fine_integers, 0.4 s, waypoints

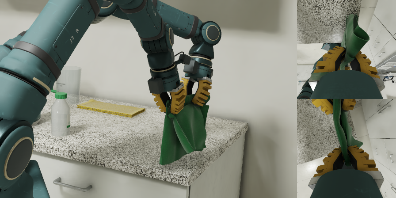R 529 196 1047, 31 12 -94, 57 -82 8, 1. L 616 258 1047, -27 -27 -93, 57 -82 7, 5. Camera 43 -948 1357, 34 91 -23, 94 -33 5
52854,19627,104716,-29268,-9364,-5261,123,61625,25756,104687,27907,8521,-5026,532

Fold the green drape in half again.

48211,26242,101647,-29192,-9329,-5250,187,57033,32445,101659,27911,8584,-5156,666
